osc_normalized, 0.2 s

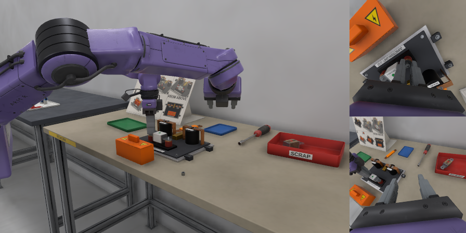R 694 -274 206, 50 65 -57, 79 -61 0, 54. L 588 18 64, 0 0 -100, 46 89 0, 17. Base. Camera 184 -936 381, 45 85 -25, 88 -47 -2

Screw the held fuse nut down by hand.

[0.000, 0.000, 0.000, 0.000, 0.000, 0.000, -0.16, 0.000, 0.000, 0.000, 0.001, 0.000, 0.005, 0.63, 0.000, 0.000, 0.000]
